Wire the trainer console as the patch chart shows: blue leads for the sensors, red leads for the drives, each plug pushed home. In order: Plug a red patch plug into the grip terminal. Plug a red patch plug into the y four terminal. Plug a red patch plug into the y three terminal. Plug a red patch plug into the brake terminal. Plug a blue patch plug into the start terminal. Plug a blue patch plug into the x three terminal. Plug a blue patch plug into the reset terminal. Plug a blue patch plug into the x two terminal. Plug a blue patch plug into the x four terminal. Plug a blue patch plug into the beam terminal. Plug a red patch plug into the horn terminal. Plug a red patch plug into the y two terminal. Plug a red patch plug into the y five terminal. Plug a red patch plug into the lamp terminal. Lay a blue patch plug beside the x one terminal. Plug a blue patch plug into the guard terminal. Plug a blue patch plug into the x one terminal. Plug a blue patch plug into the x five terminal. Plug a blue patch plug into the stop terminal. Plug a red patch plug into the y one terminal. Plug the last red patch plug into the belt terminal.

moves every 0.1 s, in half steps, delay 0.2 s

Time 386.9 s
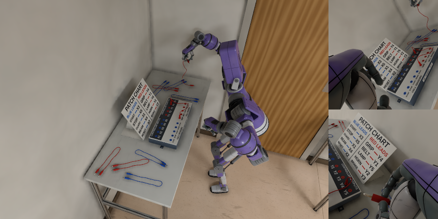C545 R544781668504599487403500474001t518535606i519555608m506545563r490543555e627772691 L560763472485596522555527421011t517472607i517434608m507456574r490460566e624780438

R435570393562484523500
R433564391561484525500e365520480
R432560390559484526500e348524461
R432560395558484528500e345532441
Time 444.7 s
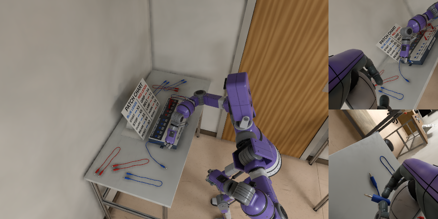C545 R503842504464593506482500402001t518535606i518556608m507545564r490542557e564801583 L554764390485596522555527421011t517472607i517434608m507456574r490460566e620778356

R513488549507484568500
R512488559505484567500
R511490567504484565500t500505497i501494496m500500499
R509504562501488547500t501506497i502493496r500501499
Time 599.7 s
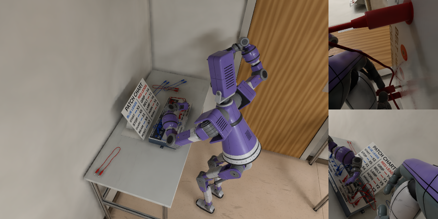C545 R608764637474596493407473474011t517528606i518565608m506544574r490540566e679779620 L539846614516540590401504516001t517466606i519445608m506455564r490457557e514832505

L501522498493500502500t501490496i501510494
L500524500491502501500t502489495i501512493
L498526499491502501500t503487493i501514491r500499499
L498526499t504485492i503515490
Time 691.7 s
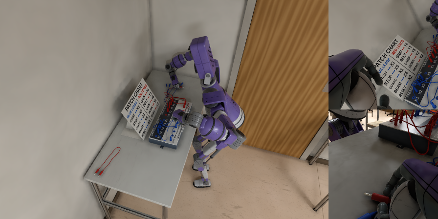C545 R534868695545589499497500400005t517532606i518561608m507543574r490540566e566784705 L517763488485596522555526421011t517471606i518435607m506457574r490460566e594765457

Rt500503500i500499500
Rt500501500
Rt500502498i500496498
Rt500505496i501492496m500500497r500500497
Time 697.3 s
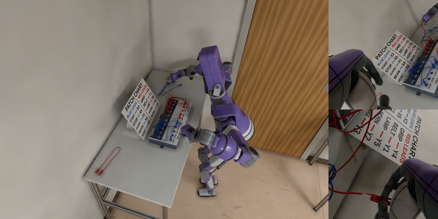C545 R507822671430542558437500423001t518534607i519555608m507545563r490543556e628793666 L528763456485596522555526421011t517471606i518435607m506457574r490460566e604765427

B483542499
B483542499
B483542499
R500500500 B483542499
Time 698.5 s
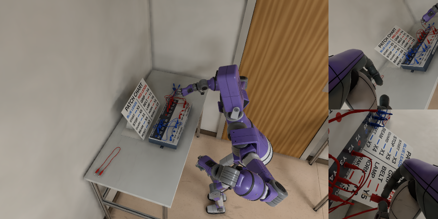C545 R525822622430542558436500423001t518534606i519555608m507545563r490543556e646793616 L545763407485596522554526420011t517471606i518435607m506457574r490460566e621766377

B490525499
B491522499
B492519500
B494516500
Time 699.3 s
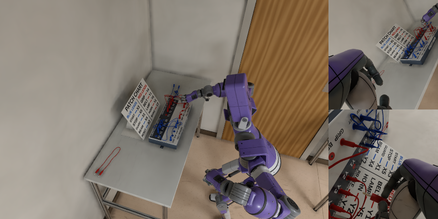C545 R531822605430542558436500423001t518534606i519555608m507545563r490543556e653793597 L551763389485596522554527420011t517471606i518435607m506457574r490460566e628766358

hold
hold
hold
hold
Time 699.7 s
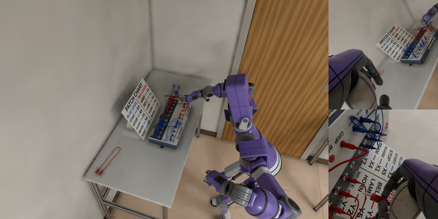C545 R532822604430542558436500423001t518534606i519555608m507545563r490543556e654793595 L551763389485596522554526420011t517471606i518435607m506457574r490460566e628766357

hold
hold
hold
R496516494
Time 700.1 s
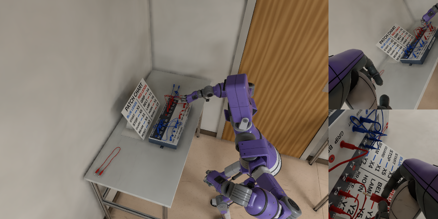C545 R532822604430542558436500423001t518534606i519555608m507545563r490543556e654793595 L551763389485596522554526420011t517471606i518435607m506457574r490460566e628766357

R493532489500498500500
R495544490
R498548493500498500500
R501540498
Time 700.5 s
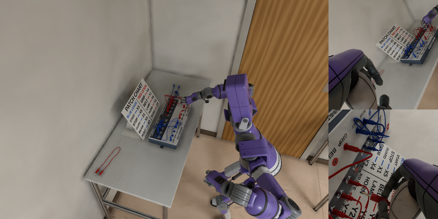C545 R531826602430542558437500423001t518534606i519555608m507545563r490543556e653795595 L551763389485596522554526420011t517471606i518435607m506457574r490460566e628766357

R502528501
R502514501
hold
hold
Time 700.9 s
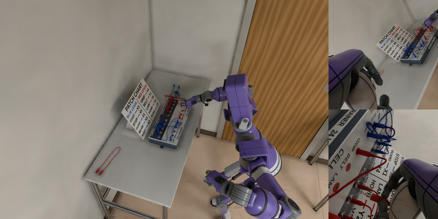C545 R531833602430542557437500422001t518534606i519555608m507545563r490543556e652798595 L551763389485596522554526420011t517471606i518435607m506457574r490460566e628766357

hold
hold
hold
hold
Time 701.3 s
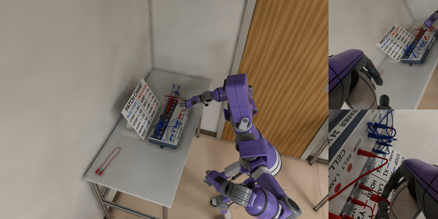C545 R531833602430542557437500422001t518534606i519555608m507545563r490543556e652798595 L551763389485596522554526420011t517471606i518435607m506457574r490460566e628766357

R499510504
R498522506
R500534506
R500540506
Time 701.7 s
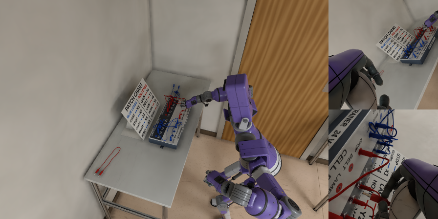C545 R531835603430542557437500422001t518534606i519555608m507545563r490543556e652798595 L551763389485596522554526420011t517471606i518435607m506457574r490460566e628765357

R501538504
R499528502
R501516498
hold
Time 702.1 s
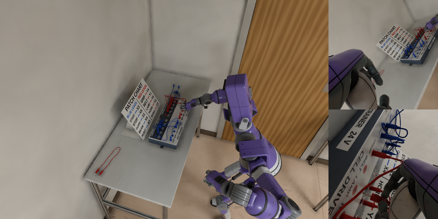C545 R531842604430542557437500422001t518534606i519555608m507545563r490543556e651801595 L551763389485596522554526420011t517471606i518435607m506457574r490460566e628766357

hold
hold
R502502501
R506504502
R506508502
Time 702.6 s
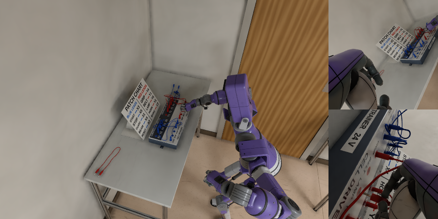C545 R531843603430542557437500422001t518534606i519555608m507545563r490543556e651802594 L551763389485596522554526420011t517471606i518435607m506457574r490460566e628766357

R504510501
R503510499
R503508499
R503508497t500505498m500500501r500499501
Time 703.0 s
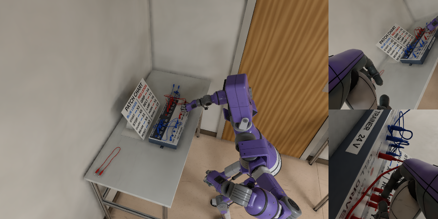C545 R532845604430542557437500422001t518534606i519555608m507545563r490543556e651802594 L551763389485596522554526420011t517471606i518435607m506457574r490460566e628766357

R505510497t501506498i501494497
R499500502t501507497i501492496m500500499r500500499
hold
hold
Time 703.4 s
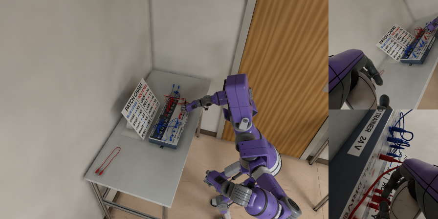C545 R533846603429542557437500422001t516535606i519556609m507545564r490542557e652803593 L551763389485596522554526420011t517471606i518435607m506457574r490460566e628765357

Rt501508497
hold
hold
R500496500t501505498i501494497
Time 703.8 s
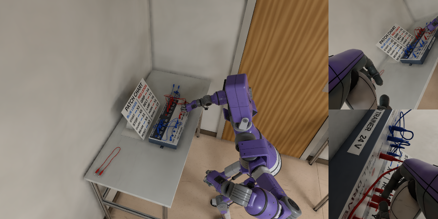C545 R532845604430542557437500422001t517534607i518555609m507545563r490543556e651802594 L551763389485596522554526420011t517471606i518435607m506457574r490460566e628766357

R500492500m500500501r500500501
R500492500
R499496497
R499502497
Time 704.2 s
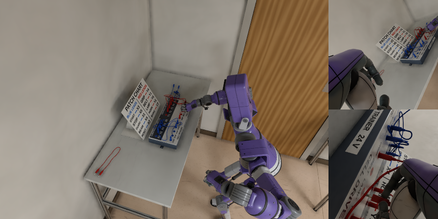C545 R532844604430542557437500422001t517534607i518555609m507545563r490543556e652802594 L551763389485596522554526420011t517471606i518435607m506457574r490460566e628766357

R499506497
R501510498
R501510498
R503508499
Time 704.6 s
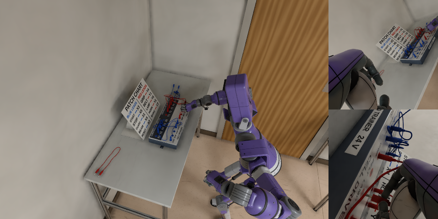C545 R532845603430542557437500422001t517534607i518555609m507545564r490543557e651802594 L551763389485596522554526420011t517471606i518435607m506457574r490460566e628766357

R503506499
R505504497
R504504499
R503504499
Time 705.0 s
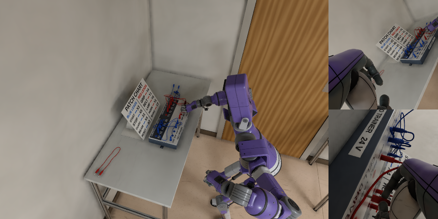C545 R532846603430542557437500422001t517534607i518555609m507545564r490543557e652803593 L551763389485596522554526420011t517471606i518435607m506457574r490460566e628766357

R500504500
hold
Rt501507497i501493496
Ri502492495
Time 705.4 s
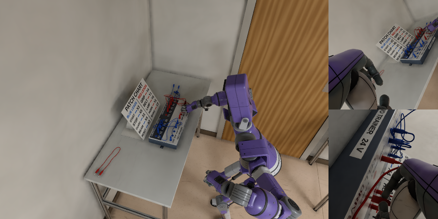C545 R533847602429542557437500422001t517534607i518555609m507545564r490543557e652804593 L551763389485596522554526420011t517471606i518435607m506457574r490460566e628765357

Rt502509496i502491495m500500499r500500499
Rt502513493i503487492m499500500r499500500
Rt503518490i504483488e499492504
Rt503518489i504482487
Rt503517490i504484488r501500500e497486508
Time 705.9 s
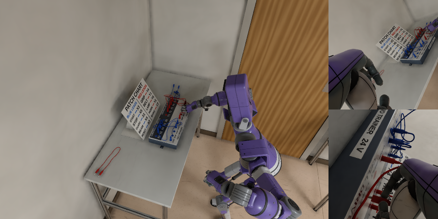C545 R533847602430542557437500422001t517535607i519555609m507545563r490543556e652804593 L551763389485596522554526420011t517471606i518435607m506457574r490460566e628766357

Rt502512494i503488492m501500499r501500499
Rt502514493i503486491e496488507
Rt502515492i503485490
Rt503517490i504484488e496488507
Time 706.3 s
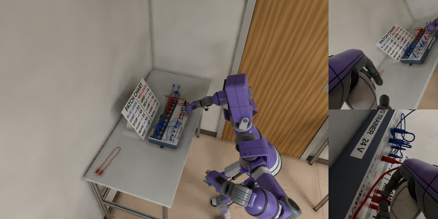C545 R533847603430542557437500422001t517535607i518555609m506545563r490543556e651801594 L551763389485596522554526420011t517471606i518435607m506457574r490460566e628765357

Rt502512494i502487492
Rt502514493i502486491e496490505
Rt503515492i503485490
Rt502517490i501483488e496490505
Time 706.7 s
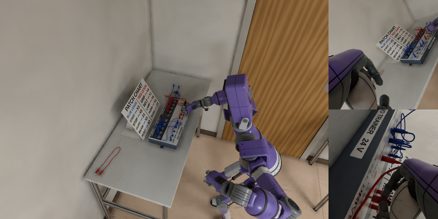C545 R533847602429542557437500422000t517535607i519556609m507545562r490543556e651799595 L551763389485596522554526420011t517471606i518435607m506457574r490460566e628766357

Rt503519489i503481487
Rt503517490i504483488e496490505
Rt503519489i504481487e496490505
Rt503517490i504483488e494488506
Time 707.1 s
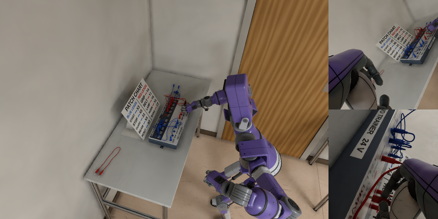C545 R533847602430542557437500422000t516535607i519556610m507545562r490543556e650798596 L551763389485596522554526420011t517471606i518435607m506457574r490460566e628766357

Rt503512494i503487492r500501500e494488506
Rt502513493i503486491e494486506
Rt502510495i502489493e496484507
Re491484508
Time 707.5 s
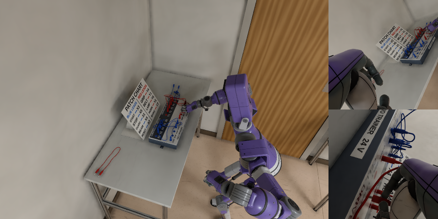C545 R533847603430542557437500422000t516535607i518556610m507545562r490543555e649795597 L551763389485596522554526420011t517471606i518435607m506457574r490460566e628766357

Re489482509
Re488476511
Re485466514
Re476464515
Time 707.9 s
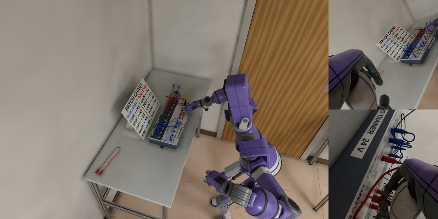C545 R533847603430542557437500422000t517535607i518556610m507545562r490544555e648792599 L551763389485596522554526420011t517471606i518435607m506457574r490460566e628765357

R500502500e473460516
R500508500r500499500e475472513
R500516500e480486508
R499522502t502512493i503487491e481496506
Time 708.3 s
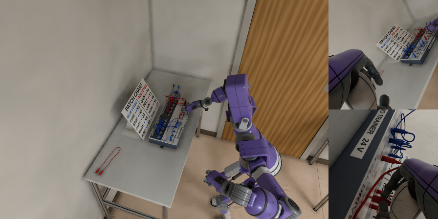C545 R533847603429542557437500422000t517535607i518556610m507545562r490544555e644785602 L551763389485596522554526420011t517471606i518435607m506457574r490460566e628766357

R499524502500500500500t503514492i503486490e478498507
R500528500t503516491i503484489e477496507
R502528501t505517490i504483488e478496507
R500522500t505519489i504482487
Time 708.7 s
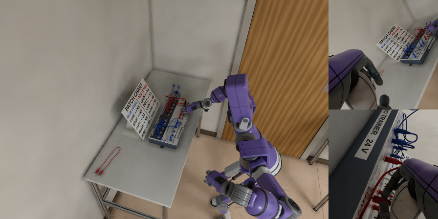C545 R532849603429541557437500422000t515535607i518555609m507545562r490543556e640783603 L552763389485596522554527420011t517471606i518435607m506457574r490460566e628765357

R502518501
hold
hold
R499506502500500500500t506517491i504484489m500500501r500500501
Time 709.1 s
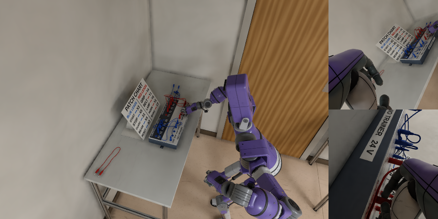C545 R532851603429541557437499422000t513535606i518555609m507545562r490543556e637782604 L552763389485596522554527420011t517471606i518435607m506457574r490460566e628766357

R497496501t505508496i502494494m499499505r500499504
R503488497t504498500i499505498m499498508r500497507e507492498
R510478491t503494501i499510499m500500506r500499506e514486496 Le504494501
R515462486501500503500t502493502i498510500m500500504r500499506
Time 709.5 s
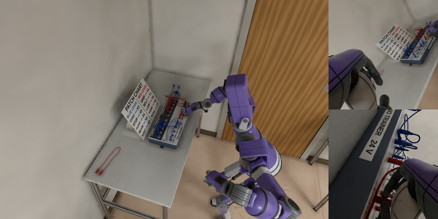C545 R533850603429541557437499422000t516535606i519556608m506544567r490541559e638782604 L551763389485596522554526420011t517471606i518435607m506457574r490460566e628765357

R517448487t501497500i499503500m500500502r500500504
R510426495t500496499i499504500m500500504
R502416501t499491500i499509500m500500502
R485402514508502503500t497487502i498514501m500500502
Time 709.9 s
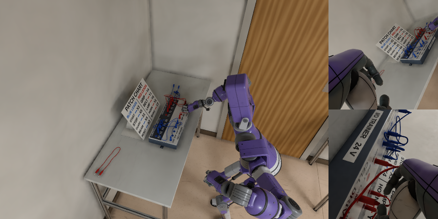C545 R535842600428540557437499422010t518529607i518564608m506543571r490540565e644779602 L552763389485596522554526420011t517471606i518435607m506457574r490460566e629765357

R470394528515506505500t497487508i498516509m500500501
R449400540523508506500t498486513i499514515
R431412548531512508500t500488513
R407438549536518506500
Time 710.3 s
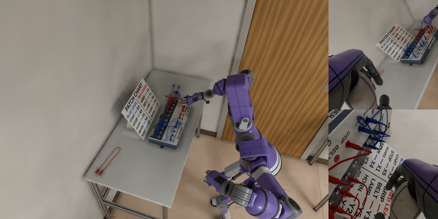C545 R532821604429535562435503424032t515515612i515582614m506543574r490541566e647768600 L551763389485596522554526420011t517471606i518435607m506457574r490460566e629765357

R397458548537524502500i500502502
R409478539527526488500t500500501
R431488529515526475500t500499501
R449494519505524466500
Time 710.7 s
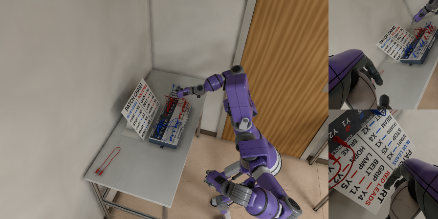C545 R513809614438517576426519435046t515505623i515589624m506544574r490541566e630762604 L551763389485596522554526420011t517471606i518435607m506457574r490460566e629765357

R478496509493516458500t500499500
R504494501481508451500
R525490494471498448500
R548494484460486449500
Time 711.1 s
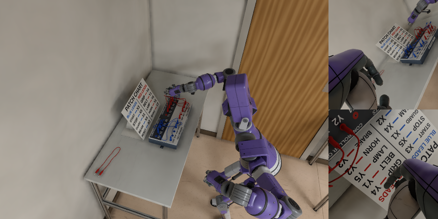C545 R506808619455530584426539446047t515504624i515589624m506544574r490541566e616770607 L551763389485596522554526420011t517471606i518435607m506457574r490460566e629765357

R566496480453476452500e522462497
R577500484450468466500e547446493
R582510488449464481500e558454490
R590526497453464497500e575462485
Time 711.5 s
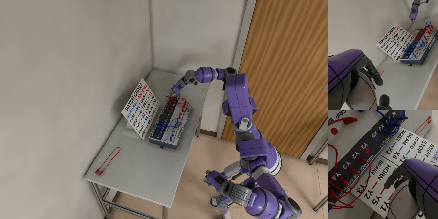C545 R517809614463565566448544427047t515504623i515589624m506544574r490541566e617769607 L551763389485596522554526420011t517471606i518435607m506457574r490460566e629765357

R594540504454464510500
R596546516461466523500
R594540528468468533500
R577536528480478533500e561538489
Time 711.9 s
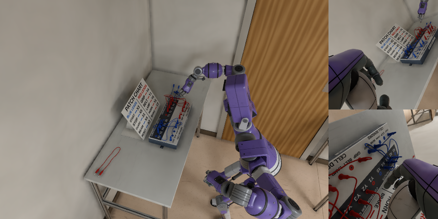C545 R534815612450581530471517406047t515504623i515589624m506544574r490541566e631761604 L551763389485596522554527420011t517471606i518435607m506457574r490460566e629765357

R558536522488486528500e547542491
R530528510495492515500e525532496
hold
R502504501
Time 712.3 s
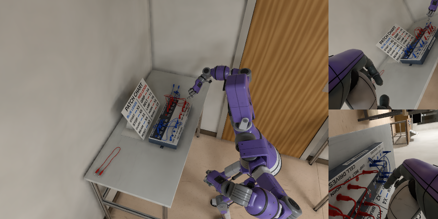C545 R548821616430570511484500401047t515504623i515589624m506544574r490541566e643767601 L552763389485596522554527420011t517471606i518435607m506457574r490460566e629765357

hold
R502500501500500500500
hold
B502500500
B509497500
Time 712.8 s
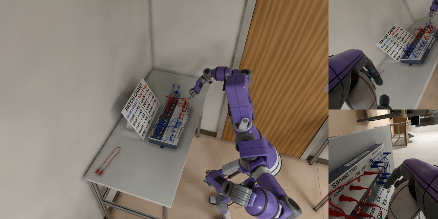C545 R548822616429570510485499401047t515504623i515589624m506544574r490541566e644768601 L551763389485596522554526420011t517471606i518435607m506457574r490460566e629765357

B521493501
B536489501
B548486501
B557484501
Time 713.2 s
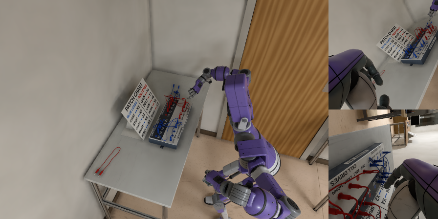C545 R546821617429569510485499401047t515504623i515589624m506544574r490541566e641768603 L549763389485596522554527420011t517471606i518435607m506457574r490460566e625765358

B562482501
B563481502
B560482502
B553485501
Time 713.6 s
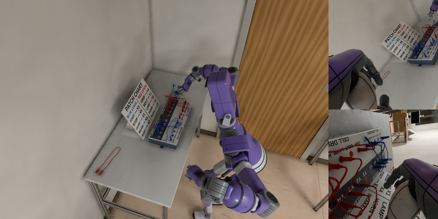C545 R523822624429570510485499401047t515504623i515589624m506544574r490541566e619768610 L527763397485596522554527420011t517471606i518435607m506457574r490460566e604765366

B544487501
R503498497 B532490501
B518494500
hold
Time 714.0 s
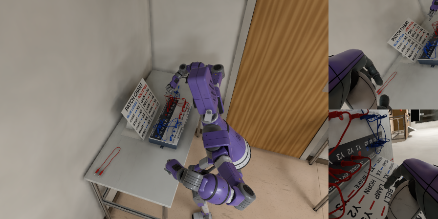C545 R499822632429570510486499401047t515504623i515589624m506544574r490541566e596768618 L504763405485596522555526421011t517471606i518435607m506457574r490460566e582765374

hold
hold
hold
hold
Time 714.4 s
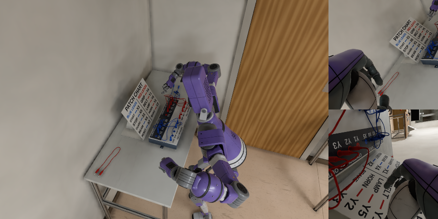C545 R495822634429570510486499401047t515504623i515589624m506544574r490541566e592768620 L500763406485596522555526421011t517471606i518435607m506457574r490460566e578765375

hold
hold
hold
R504492501496504492500e503500499
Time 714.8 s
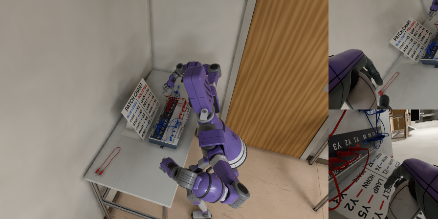C545 R495822634429570510486499401047t515504623i515589624m506544574r490541566e592768620 L500763406485596522555526421011t517471606i518435607m506457574r490460566e578765375

R509486503491510482500e502506501
R520488505482520466500e500504500
R528496505476528452500e490496503
R532498506473536442500e484480503
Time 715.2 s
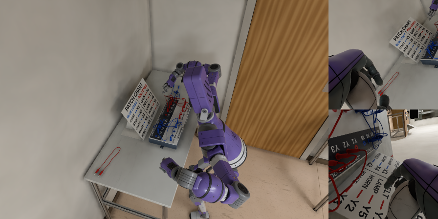C545 R497821634433574510483497402047t515504623i515589624m506544574r490541566e592769619 L500763406485596522555526421011t517471606i518435607m506457574r490460566e578765375

R529494508474540445500
R529494508476544445500
R529494508479546444500
R527494509483548446500
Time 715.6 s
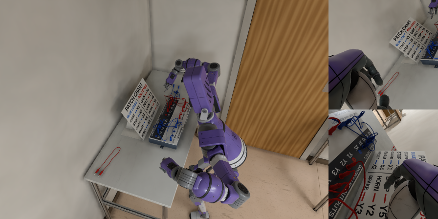C545 R504821635466594507458491410047t515504623i515589624m506544574r490541566e590766620 L500763406485596522555526421011t517471606i518435607m506457574r490460566e578765375

R524496510484550448500
R522496510487550451500
R523498508489554450500
R518500508493556451500
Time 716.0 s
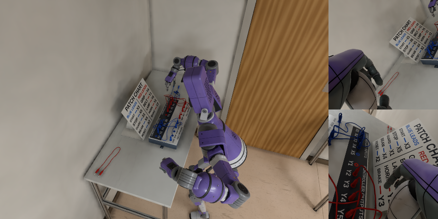C545 R511820637504600499429502429047t515504623i515589624m506544574r490541566e586761620 L501763406485596522555526421011t517471606i518435607m506457574r490460566e578765375

R516500510495558454500
R515502511496560454500
R513504513498560457500
R511504512501560460500
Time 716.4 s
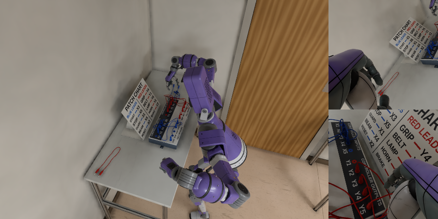C545 R516819638535593485412526461047t515504623i515589624m506544574r490541566e582758621 L501763406485596522555526421011t517471606i518435607m506457574r490460566e578765375

R508502513505562461500
R508502515506562462500
R507502517508564465500
R505502516509564467500
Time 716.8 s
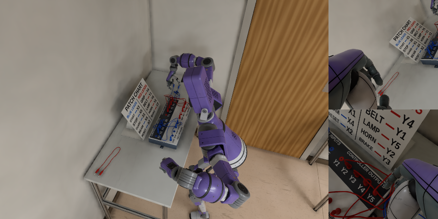C545 R519819640549580466415552499047t515504623i515589624m506544574r490541566e578756621 L501763406485596522555526421011t517471606i518435607m506457574r490460566e578765375

R502500518513566468500
R502502520515566469500e479480495
R501502522518566470500
R502502526520566473500
